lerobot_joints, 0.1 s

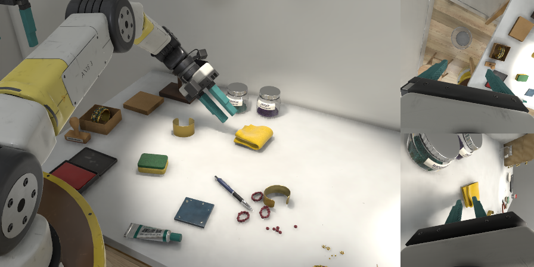R joints -19 79 -14 48 -44 77 34, 761 -167 820, 1 -76 -64, 1 -64 76, 30. L joints 13 19 -8 101 -7 57 -8, 540 351 1023, 0 0 -100, 17 -99 0, 110. Camera -65 -533 1402, 71 39 -58, 48 -88 0
{"right_j1.pos": -19.5, "right_j2.pos": 78.8, "right_j3.pos": -14.2, "right_j4.pos": 48.2, "right_j5.pos": -44.1, "right_j6.pos": 76.6, "right_j7.pos": 33.9, "right_grip.pos": 27, "left_j1.pos": 13.3, "left_j2.pos": 18.9, "left_j3.pos": -8.0, "left_j4.pos": 100.9, "left_j5.pos": -6.9, "left_j6.pos": 57.3, "left_j7.pos": -7.6, "left_grip.pos": 100}

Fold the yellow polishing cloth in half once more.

{"right_j1.pos": -18.8, "right_j2.pos": 78.0, "right_j3.pos": -13.6, "right_j4.pos": 48.4, "right_j5.pos": -43.4, "right_j6.pos": 76.3, "right_j7.pos": 33.4, "right_grip.pos": 31, "left_j1.pos": 13.3, "left_j2.pos": 18.9, "left_j3.pos": -8.0, "left_j4.pos": 100.9, "left_j5.pos": -6.9, "left_j6.pos": 57.3, "left_j7.pos": -7.6, "left_grip.pos": 100}
